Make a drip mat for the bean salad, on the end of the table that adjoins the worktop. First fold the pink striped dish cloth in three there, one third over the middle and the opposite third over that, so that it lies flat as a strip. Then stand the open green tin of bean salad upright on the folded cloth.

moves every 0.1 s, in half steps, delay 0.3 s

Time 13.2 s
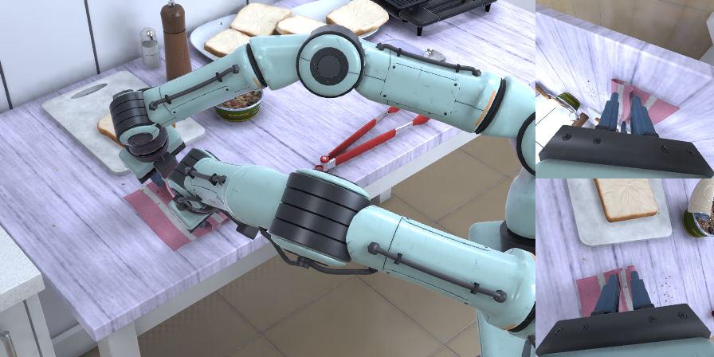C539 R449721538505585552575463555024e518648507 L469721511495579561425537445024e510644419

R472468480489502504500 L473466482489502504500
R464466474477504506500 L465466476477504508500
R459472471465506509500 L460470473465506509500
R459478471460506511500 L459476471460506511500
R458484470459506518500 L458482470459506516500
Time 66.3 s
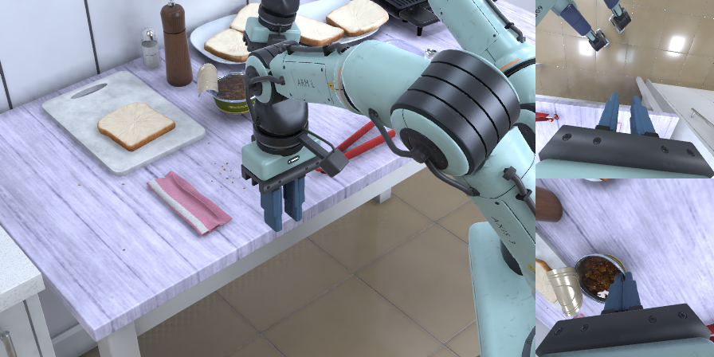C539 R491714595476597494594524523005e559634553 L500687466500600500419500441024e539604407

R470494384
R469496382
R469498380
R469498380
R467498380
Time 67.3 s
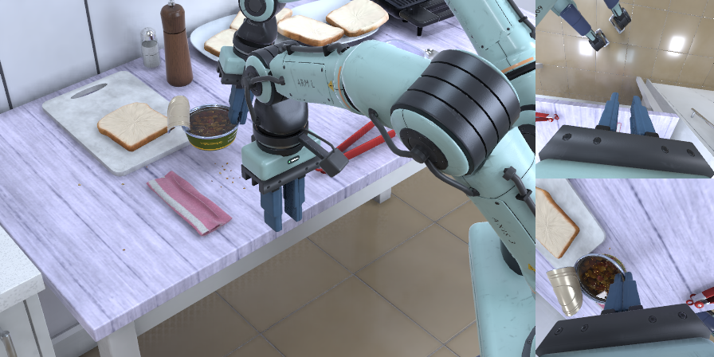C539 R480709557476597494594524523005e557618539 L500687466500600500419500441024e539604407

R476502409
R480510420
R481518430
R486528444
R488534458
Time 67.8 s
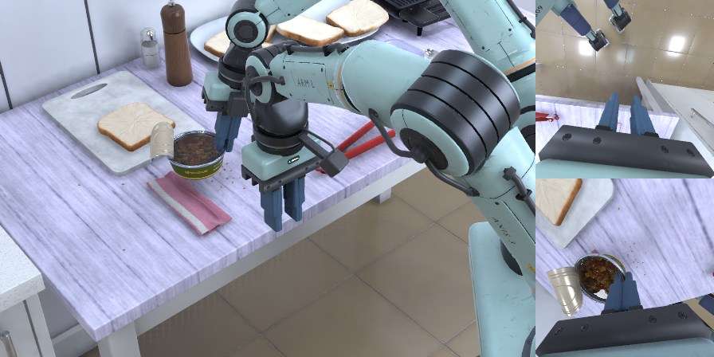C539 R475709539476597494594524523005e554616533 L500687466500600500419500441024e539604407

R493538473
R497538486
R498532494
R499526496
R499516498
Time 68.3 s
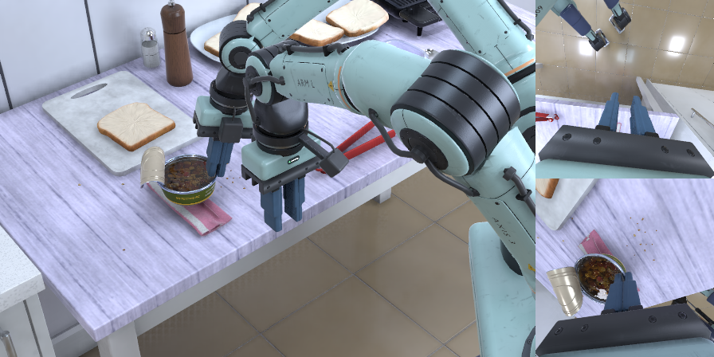C539 R472714527477597494594524523005e549617530 L500687466500600500419500441024e539604407

hold
hold
R503504501500500500500
hold
hold
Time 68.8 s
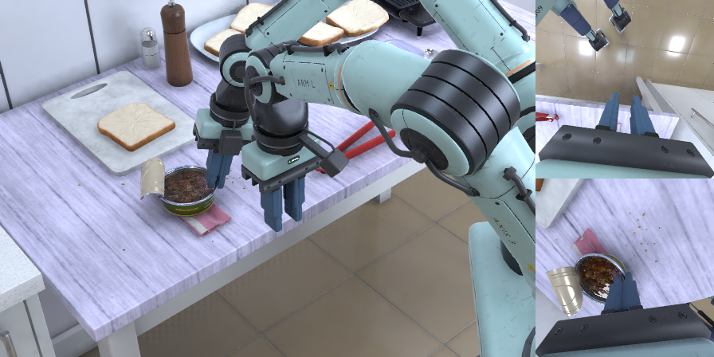C539 R472718526476597494594525523005e548619531 L500687466500600500419500441024e539604407

hold
hold
hold
hold
hold
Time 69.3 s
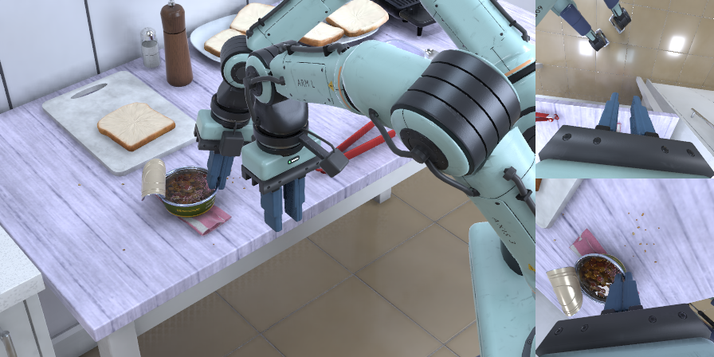C539 R472719526476597494594525523005e548619531 L500687466500600500419500441024e539604407

hold
hold
hold
hold
hold
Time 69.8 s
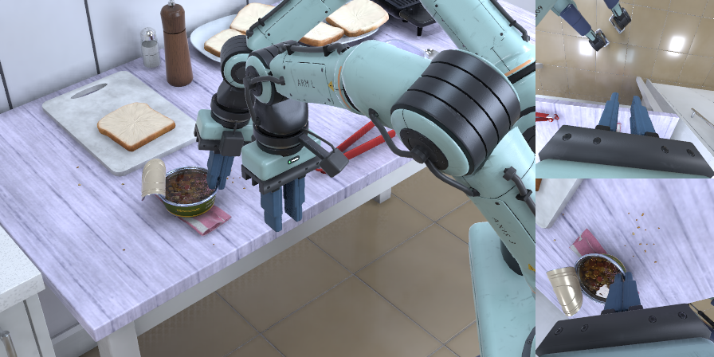C539 R472719526476597494594525523005e548619531 L500687466500600500419500441024e539604407

hold
hold
hold
hold
hold
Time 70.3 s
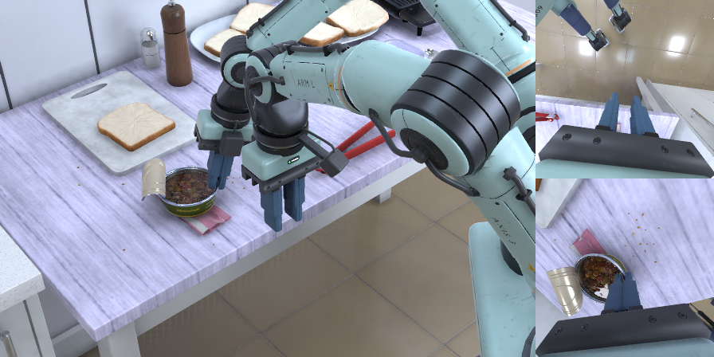C539 R472719526476597494594525523005e548619531 L500687466500600500419500441024e539604407

hold
hold
hold
hold
hold
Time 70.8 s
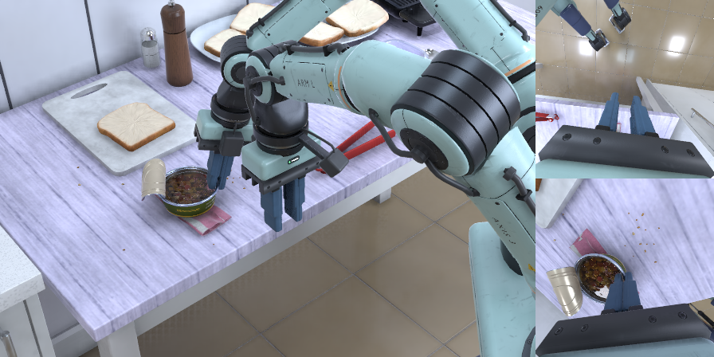C539 R472719526476597494594525523005e548619531 L500687466500600500419500441024e539604407

hold
hold
hold
hold
hold
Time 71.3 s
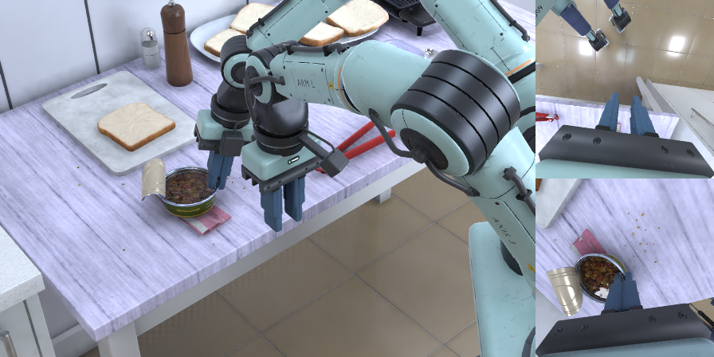C539 R472719526476597494594525523005e548619531 L500687466500600500419500441024e539604407

hold
hold
hold
hold
hold
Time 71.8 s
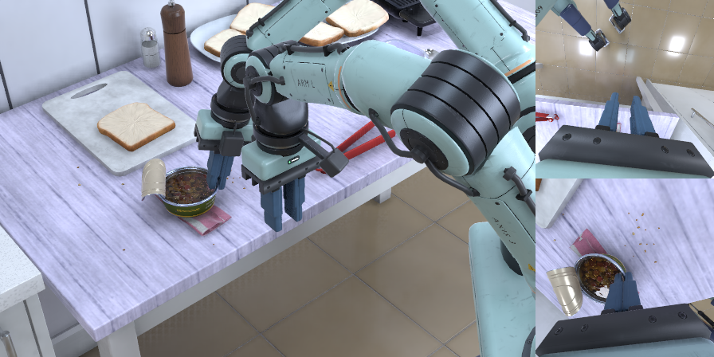C539 R472719526476597494594525523005e548619531 L500687466500600500419500441024e539604407

hold
hold
hold
hold
hold
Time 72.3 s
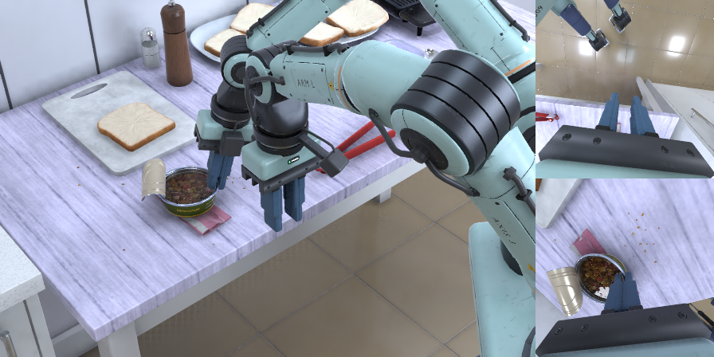C539 R472719526476597494594525523005e548619531 L500687466500600500419500441024e539604407

hold
hold
hold
hold
hold
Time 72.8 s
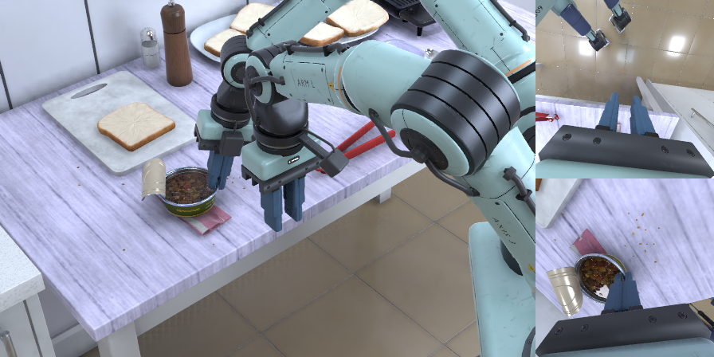C539 R472719526476597494594525523005e548619531 L500687466500600500419500441024e539604407

hold
hold
hold
hold
hold
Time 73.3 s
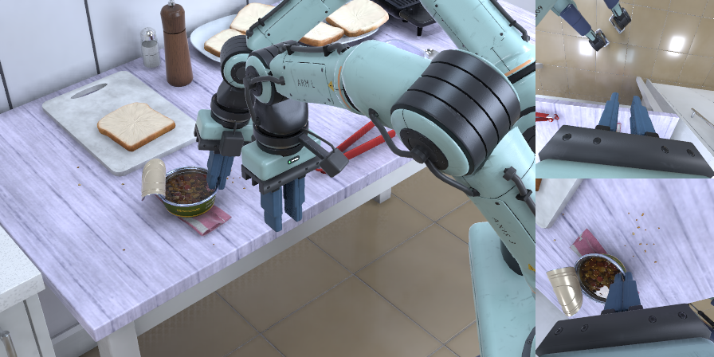C539 R472719526476597494594525523005e548619531 L500687466500600500419500441024e539604407

hold
hold
hold
hold
hold
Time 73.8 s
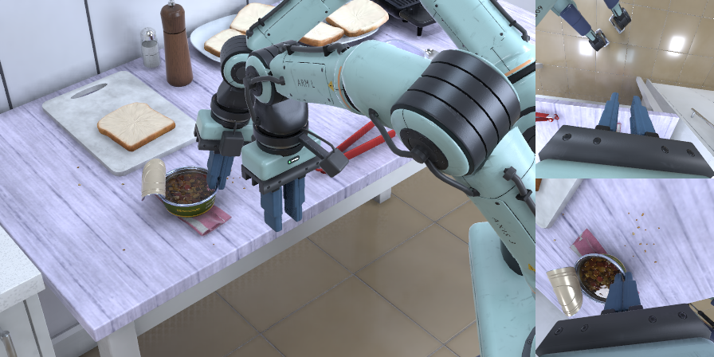C539 R472719526476597494594525523005e548619531 L500687466500600500419500441024e539604407

hold
hold
hold
hold
hold
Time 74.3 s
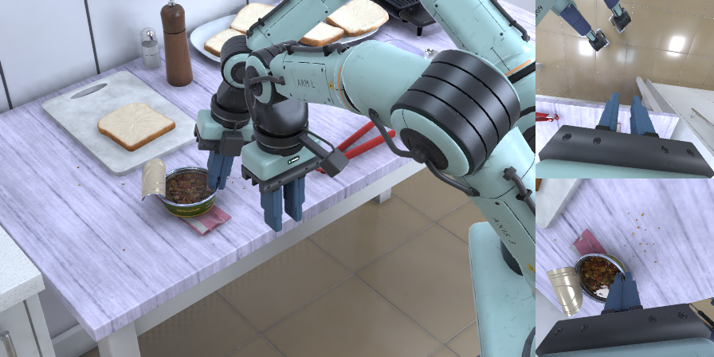C539 R472719526476597494594525523005e548619531 L500687466500600500419500441024e539604407

hold
hold
hold
hold
hold
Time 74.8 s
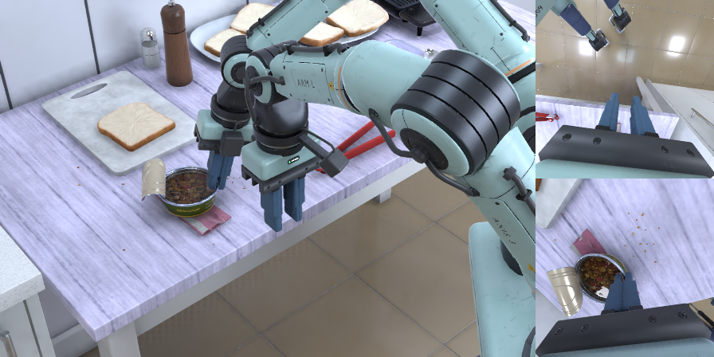C539 R472719526476597494594525523005e548619531 L500687466500600500419500441024e539604407

hold
hold
hold
hold
hold
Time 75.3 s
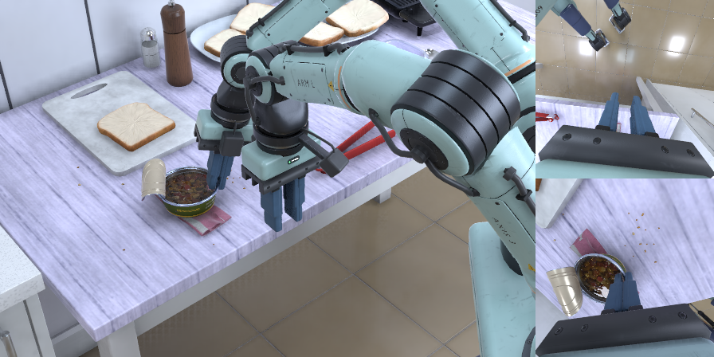C539 R472719526476597494594525523005e548619531 L500687466500600500419500441024e539604407

hold
hold
hold
hold
hold
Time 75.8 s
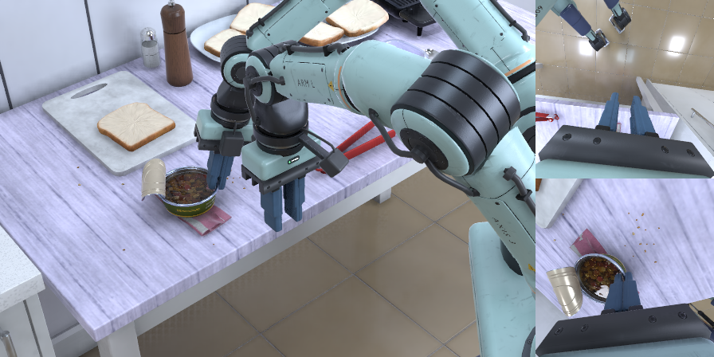C539 R472719526476597494594525523005e548619531 L500687466500600500419500441024e539604407

hold
hold
hold
hold
hold
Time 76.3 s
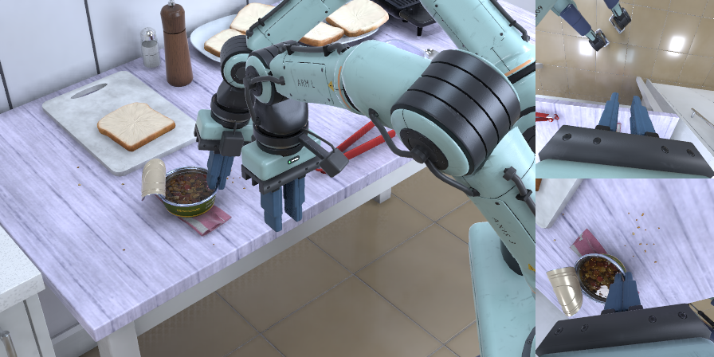C539 R472719526476597494594525523005e548619531 L500687466500600500419500441024e539604407

hold
hold
hold
hold
R500500500500500500517
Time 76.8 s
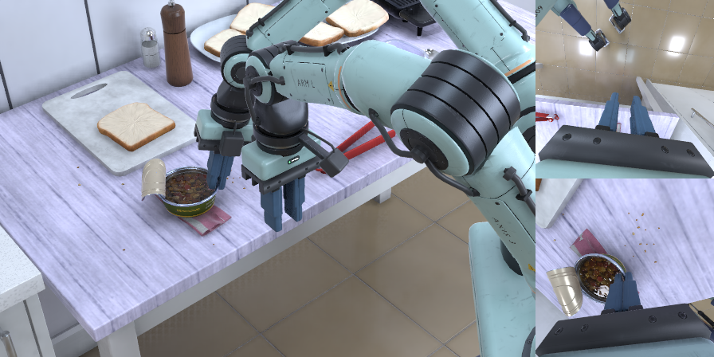C539 R472719526476597494594525523005e548619531 L500687466500600500419500441024e539604407

R498502501
hold
hold
R500500500
R502490499
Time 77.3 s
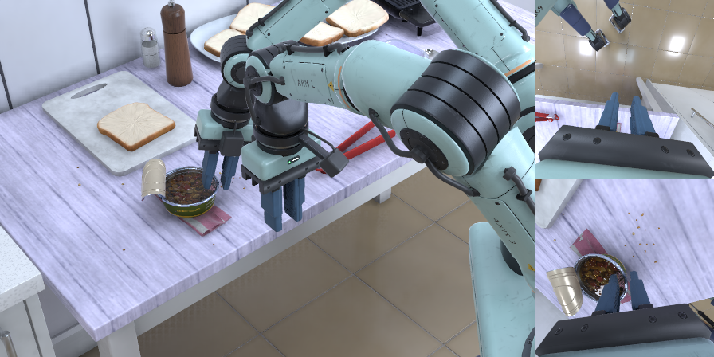C539 R472719526476597494594525523022e548619531 L500687466500600500419500441024e539604407

R507472502
R511444503
R514416504
R522392501501500497500
R532376500502500493500
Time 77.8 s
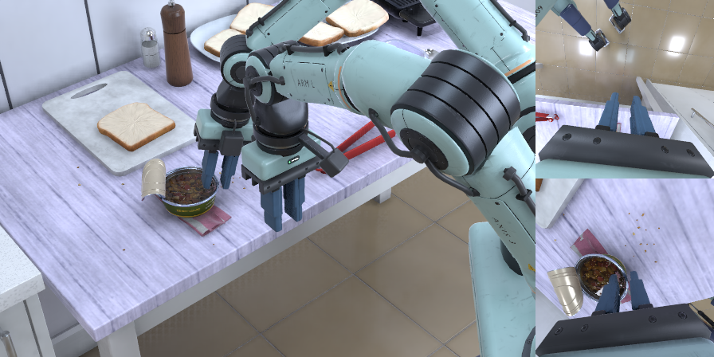C539 R472718526476597494594525523022e548619531 L500687466500600500419500441024e539604407

R554376499503500484500
R578384495505500477500
R597400495506500473500
R603412493507500470500
R597424495506500473500
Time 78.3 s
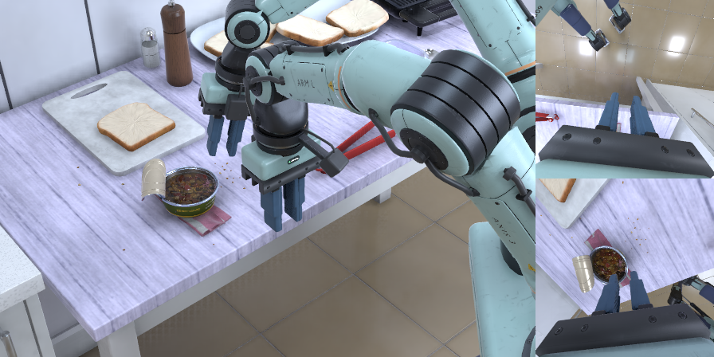C539 R476699527478597495595523523022e557610528 L500687466500600500419500441024e539604407

R585436495506500475500
R565452498504500480500
hold
R521486499
hold
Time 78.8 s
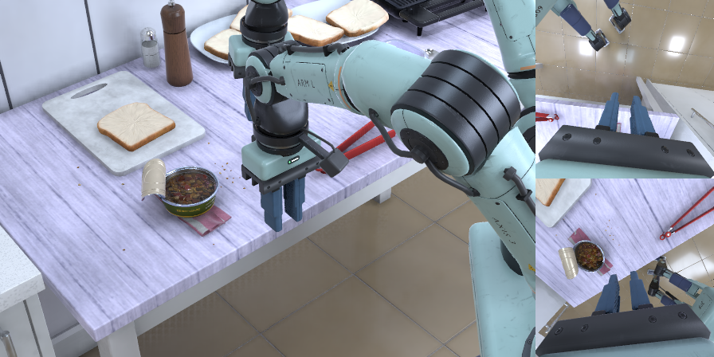C539 R493683526494600499597506523022e568601523 L500687466500600500419500441024e539604407

hold
hold
hold
hold
hold
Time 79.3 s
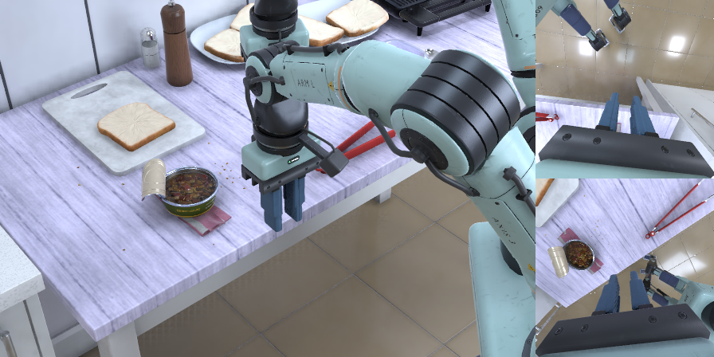C539 R498679526500600500597500523022e571600521 L500687466500600500419500441024e539604407

hold
hold
hold
hold
hold
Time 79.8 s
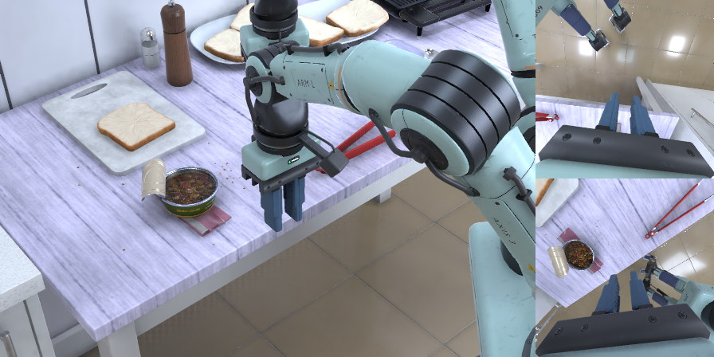C539 R499679526500600500597500523022e571600521 L500687466500600500419500441024e539604407

hold
hold
hold
hold
hold
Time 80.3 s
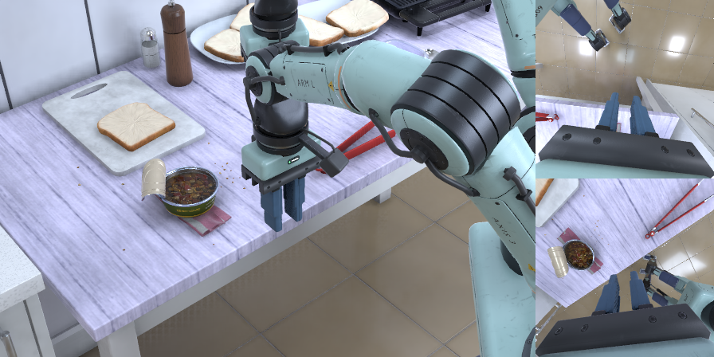C539 R499679526500600500597500523022e571600521 L500687466500600500419500441024e539604407

hold
hold
hold
hold
hold
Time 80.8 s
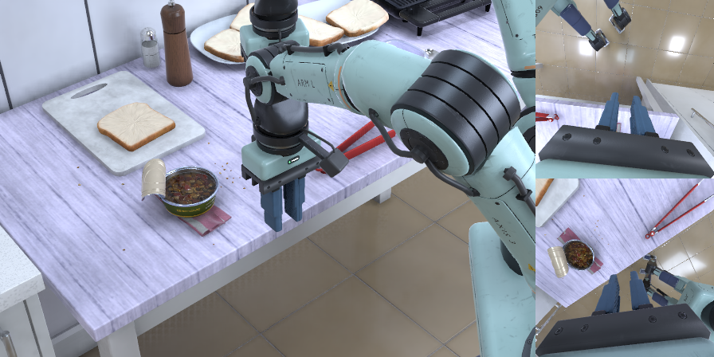C539 R499679526500600500597500523022e571600521 L500687466500600500419500441024e539604407

hold
hold
hold
hold
hold
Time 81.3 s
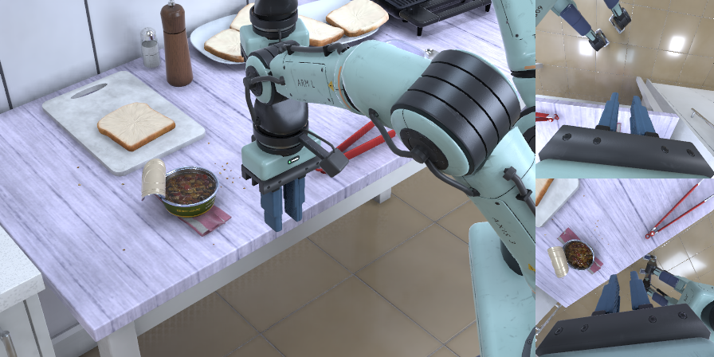C539 R499679526500600500597500523022e571600521 L500687466500600500419500441024e539604407

hold
hold
hold
hold
hold
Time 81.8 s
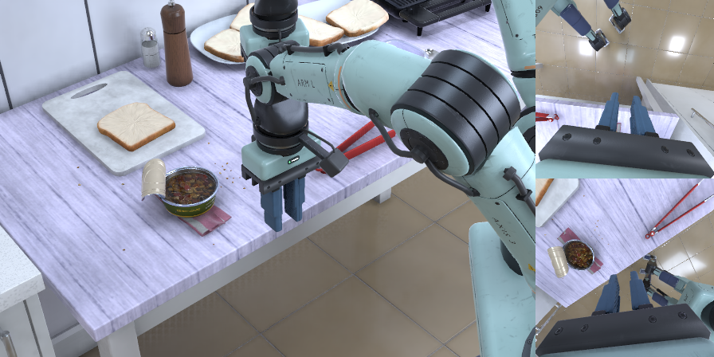C539 R499679526500600500597500523022e571600521 L500687466500600500419500441024e539604407

hold
hold
hold
hold
hold
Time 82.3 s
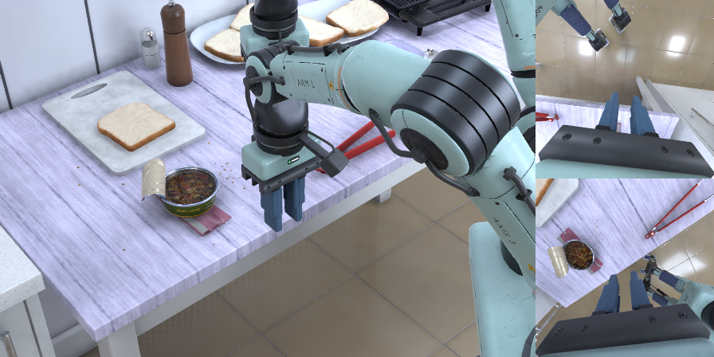C539 R499679526500600500597500523022e571600521 L500687466500600500419500441024e539604407

hold
hold
hold
hold
hold
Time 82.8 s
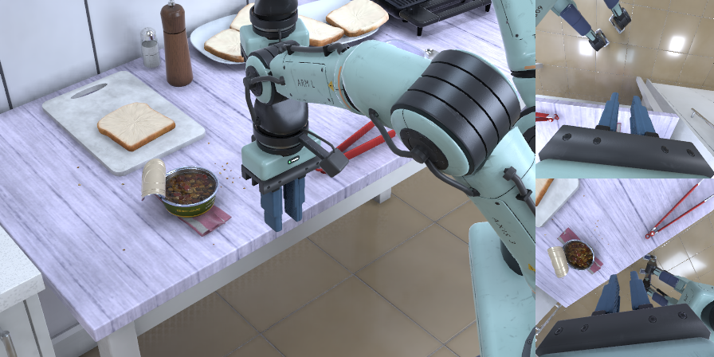C539 R499679526500600500597500523022e571600521 L500687466500600500419500441024e539604407

hold
hold
hold
hold
hold
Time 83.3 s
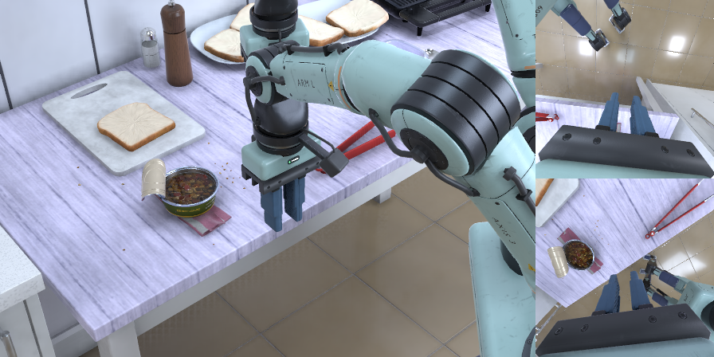C539 R499679526500600500597500523022e571600521 L500687466500600500419500441024e539604407

hold
hold
hold
hold
hold
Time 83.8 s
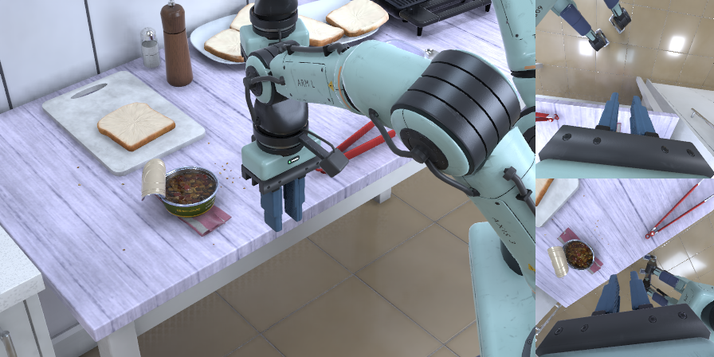C539 R499679526500600500597500523022e571600521 L500687466500600500419500441024e539604407

hold
hold
hold
hold
hold
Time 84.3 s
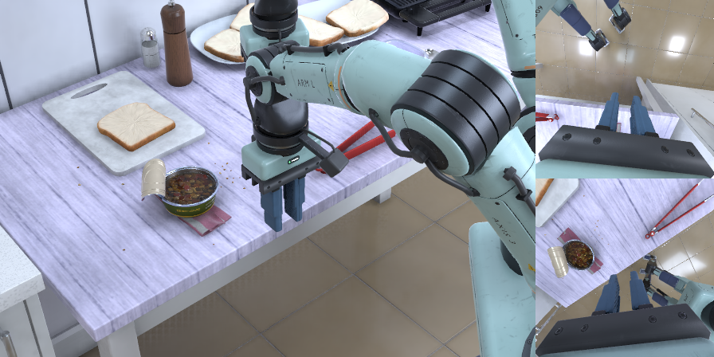C539 R499679526500600500597500523022e571600521 L500687466500600500419500441024e539604407

hold
hold
hold
hold
hold
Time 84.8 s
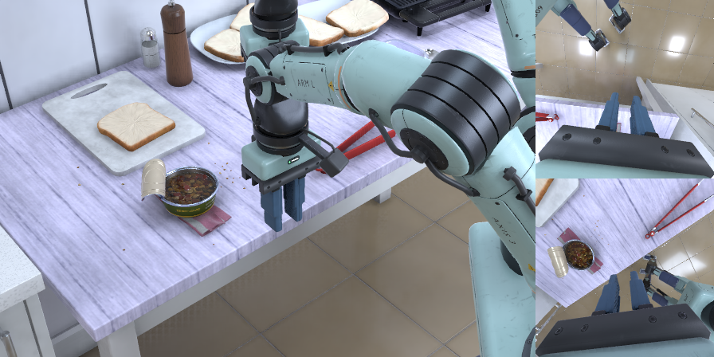C539 R499679526500600500597500523022e571600521 L500687466500600500419500441024e539604407

hold
hold
hold
hold
hold
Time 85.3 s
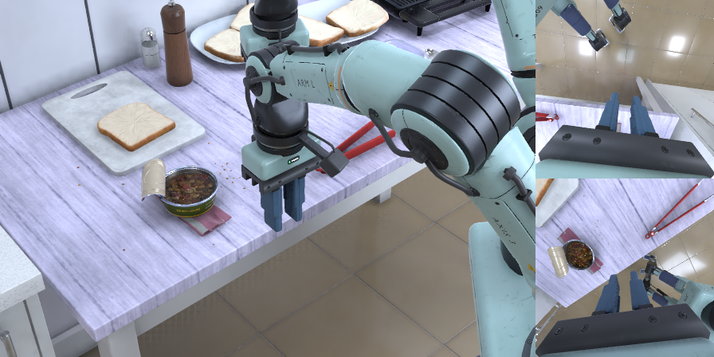C539 R499679526500600500597500523022e571600521 L500687466500600500419500441024e539604407

hold
hold
hold
hold
hold
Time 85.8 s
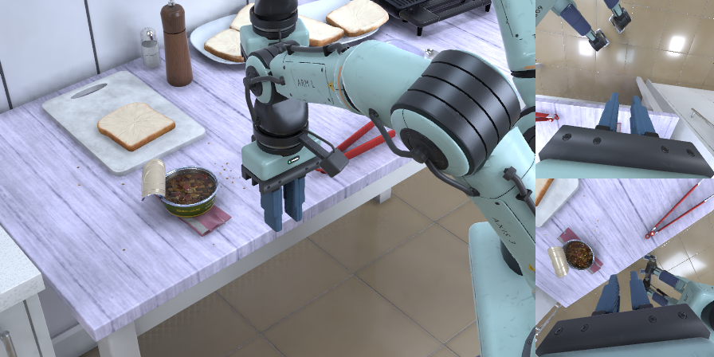C539 R499679526500600500597500523022e571600521 L500687466500600500419500441024e539604407

hold
hold
hold
hold
hold
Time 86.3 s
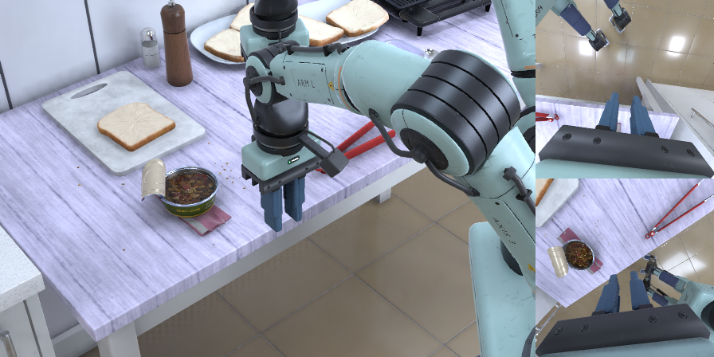C539 R499679526500600500597500523022e571600521 L500687466500600500419500441024e539604407

hold
hold
hold
hold
hold
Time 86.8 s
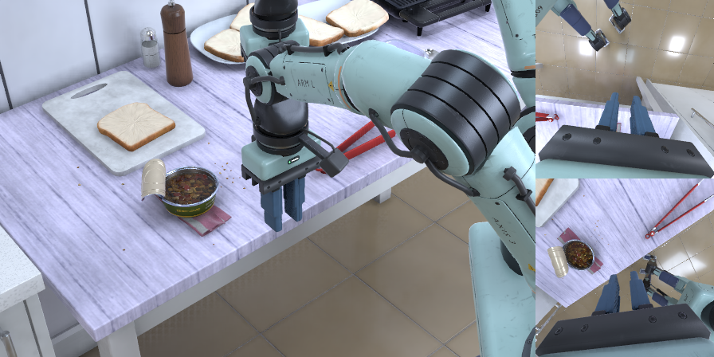C539 R499679526500600500597500523022e571600521 L500687466500600500419500441024e539604407

done
